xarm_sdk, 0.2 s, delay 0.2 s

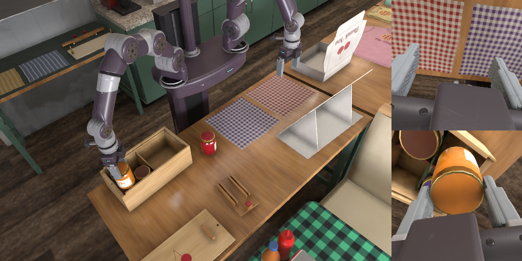R 253 -596 212, 0 1 -100, 77 -64 0, 67. L 328 262 282, 0 0 -100, 0 -100 0, 94. Base. Camera 1033 -702 1092, -60 36 -71, 60 79 -10
right.set_servo_cartesian([252.8, -595.9, 212.1, -179.8, -0.5, 50.0])
right.set_gripper_position(606)
left.set_servo_cartesian([328.4, 262.4, 282.5, -179.9, 0.1, 0.0])
left.set_gripper_position(850)
base.move(0.0, 0.0, 0.0)

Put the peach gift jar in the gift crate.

right.set_servo_cartesian([253.6, -593.9, 182.6, -179.8, -0.4, 50.0])
right.set_gripper_position(516)
left.set_servo_cartesian([328.4, 262.6, 282.4, -179.9, 0.1, 0.0])
base.move(0.1, 0.0, 0.0)
